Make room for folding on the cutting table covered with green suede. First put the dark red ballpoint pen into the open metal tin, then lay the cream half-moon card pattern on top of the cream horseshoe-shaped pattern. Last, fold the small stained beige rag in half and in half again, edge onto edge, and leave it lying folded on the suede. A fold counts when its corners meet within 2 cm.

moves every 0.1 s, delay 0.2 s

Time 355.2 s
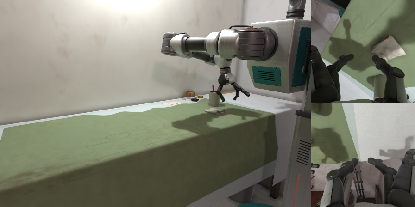C515 R666547595500600500584500554023t500479645i523601631m500519647r477603629e746486616 L606572560520598494407521530044t500532645i523397629m500470646r477398630e521498530

L501497500501507502500
L502496501502511503500
L502495501503514504500
L502495501503515504500
L503494501503516504500
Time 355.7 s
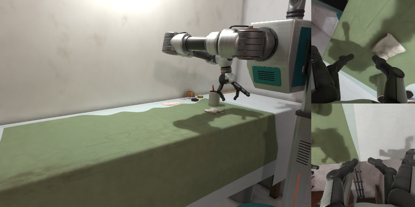C515 R666547595500600500584500554023t500479645i523601631m500519647r477603629e746486616 L607570560516599494411517541044t500532645i523397629m500470646r477398630e523495533

L502494502503516504500e510487508
L502494502503516504500
L502495501503516504500
L502495501503516504500
L502495501503515503500
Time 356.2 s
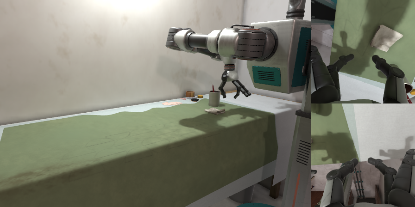C515 R666547595500600500584500554023t500479645i523601631m500519647r477603629e746487616 L608567561507600496426508567044t500532645i523397629m500470646r477398630e528490537

L502495501502513503500
L502496500502510503500
L501497500501507502500
hold
hold
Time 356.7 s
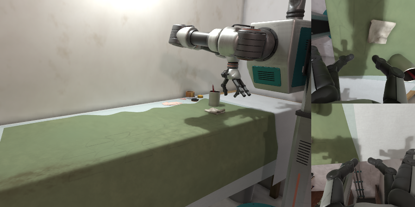C515 R666547595500600500584500554023t500479645i523601631m500519647r477603629e746487616 L609565561500600500445500583044t500532645i523397629m500470646r477398630e531486539

hold
hold
hold
hold
hold
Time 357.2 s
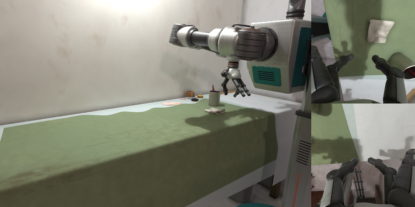C515 R666547595500600500584500554023t500479645i523601631m500519647r477603629e746487616 L609565561500600500446500584044t500532645i523397629m500470646r477398630e531486539

hold
hold
hold
hold
hold
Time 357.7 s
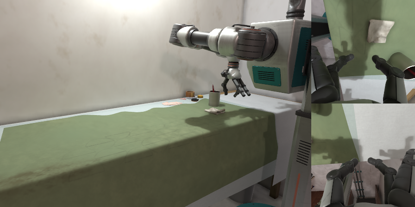C515 R666547595500600500584500554023t500479645i523601631m500519647r477603629e746487616 L609565561500600499446500584044t500532645i523397629m500470646r477398630e531486539

done
